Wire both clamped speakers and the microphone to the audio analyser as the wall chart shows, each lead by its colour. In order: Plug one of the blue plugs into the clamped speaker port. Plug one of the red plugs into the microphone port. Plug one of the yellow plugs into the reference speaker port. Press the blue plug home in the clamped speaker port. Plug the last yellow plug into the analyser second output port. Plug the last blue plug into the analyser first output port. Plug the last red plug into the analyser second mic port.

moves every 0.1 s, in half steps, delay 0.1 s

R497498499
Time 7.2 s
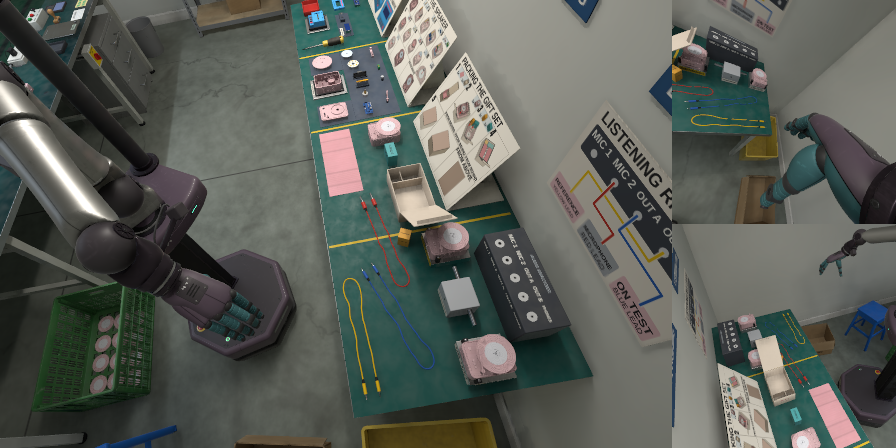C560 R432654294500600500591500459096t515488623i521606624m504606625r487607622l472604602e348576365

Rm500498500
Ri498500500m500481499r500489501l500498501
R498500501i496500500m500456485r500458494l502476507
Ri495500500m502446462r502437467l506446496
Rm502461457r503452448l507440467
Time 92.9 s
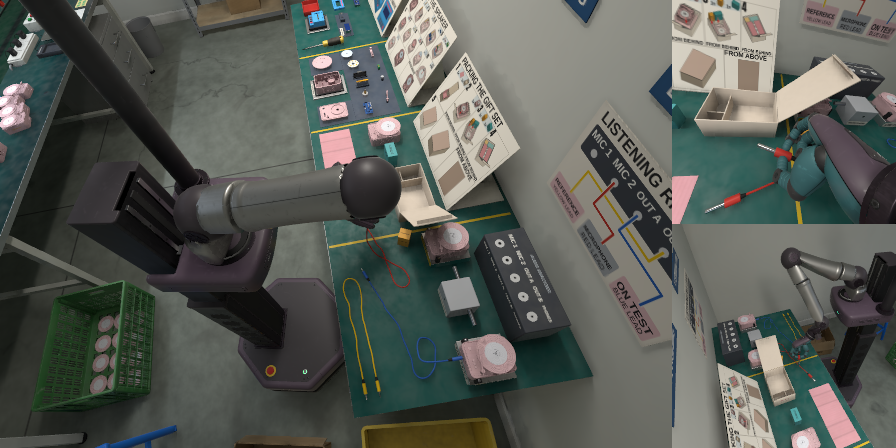C560 R502725383511591540597500474002t518534606i518557608m506545563r490543556l478541551e500609324

R509500437500528500500
R511500433502530499500
R511502433500532500500
R510504431500532500500
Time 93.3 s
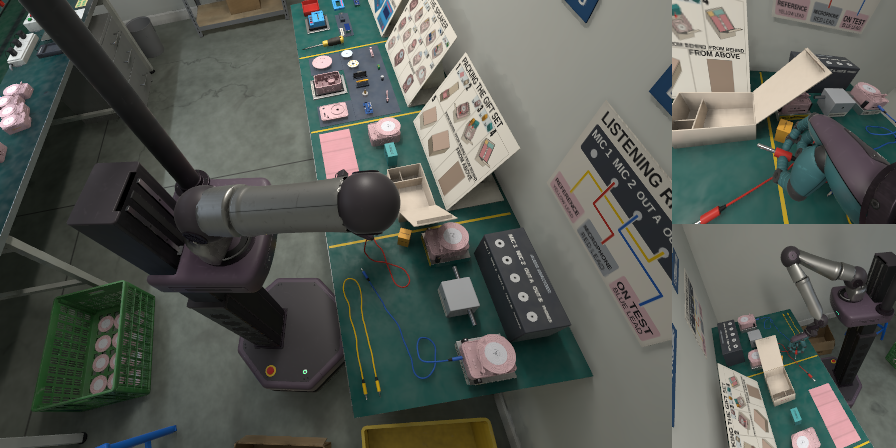C560 R504725373517591538591500459002t518534606i518557608m506545563r490543556l478541551e498610318

R512502430500532500500
R513502429500532500500
R514502431500534500500
R515504432499534498500
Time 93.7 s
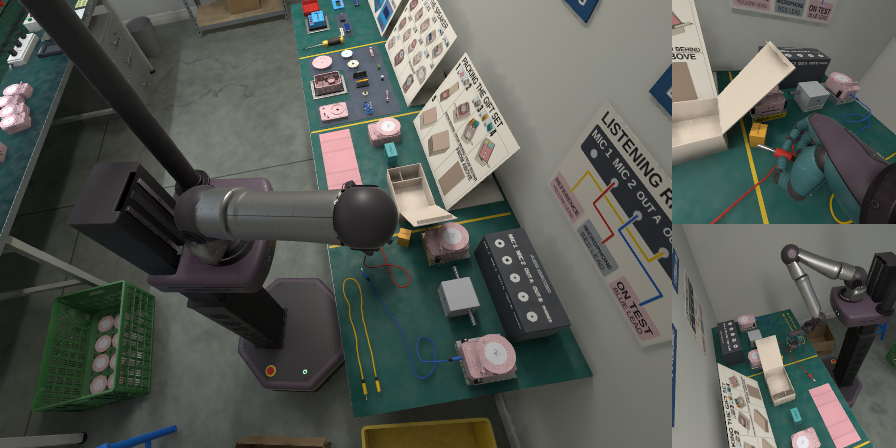C560 R507725360525591534580500441002t518534606i518557608m506545563r490543556l478541551e496610310

R517504431499534498500
R517506431500532500500e488502463
R519506430500534500500
R522510431500534500500
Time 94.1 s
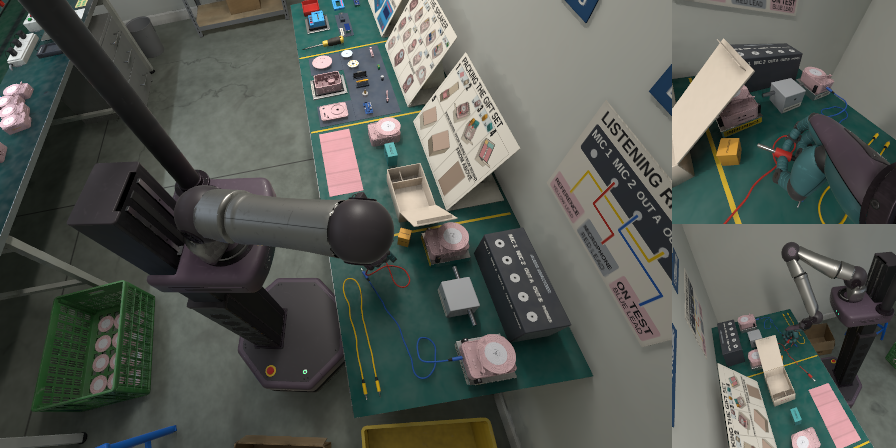C560 R510726349531591529569500427002t518534606i518557608m506545563r490543556l478541551e495610306

R525512436500534500500
R529516438500532500500
R529518443500532500500
R530518444500532500500
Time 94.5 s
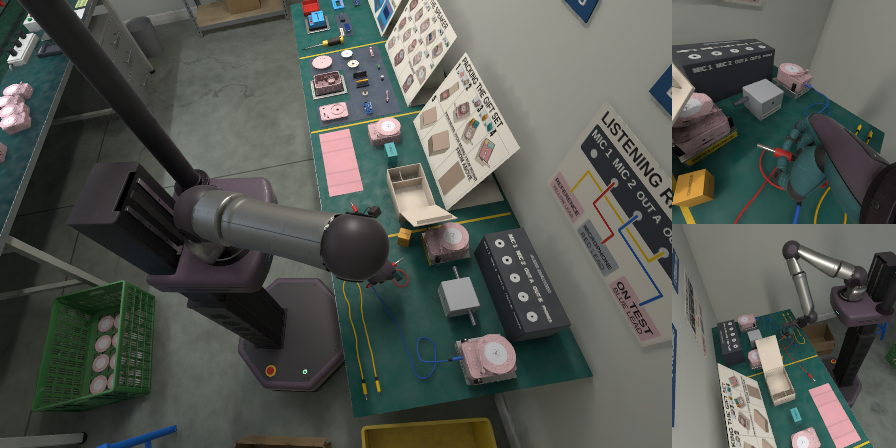C560 R514728337536591522552500415002t518534606i518557608m506545563r490543556l478541551e493611301

R531520446500532500500e494516480
R534522446498530501500
R537524447498530501500t500506497i502492495l500501500
R538524449499530498500
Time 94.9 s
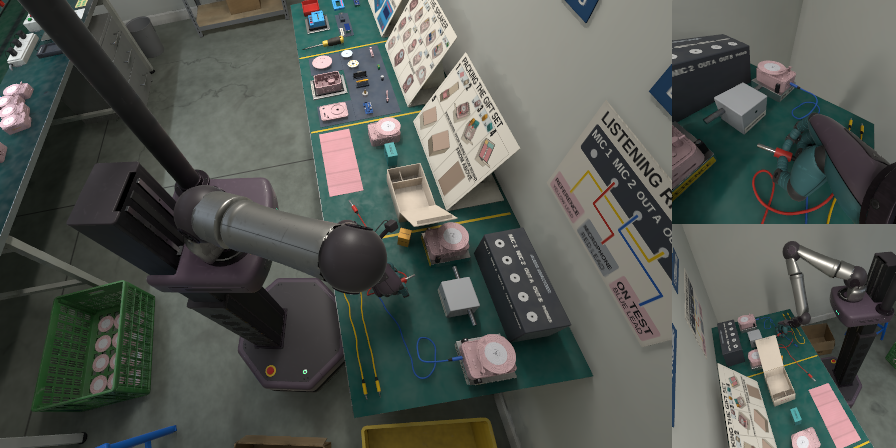C560 R520732327539591515535500406002t518534606i518557608m506545563r490543556l478541551e492614297

R538526451499530498500
R535524455500526500500
R532520462500522500500
R525514472500518500500
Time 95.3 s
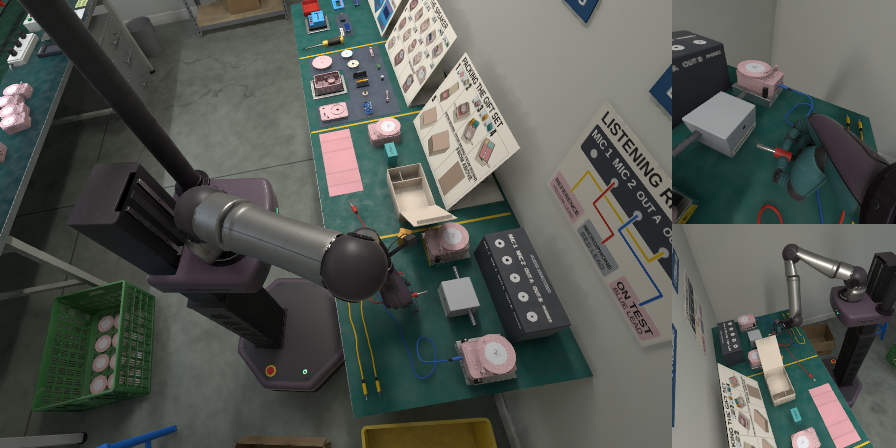C560 R528737317542591507516500401002t518534606i519557608m506545563r490543556l478542551e492618295

R516510480500514500500
R510504489
hold
hold
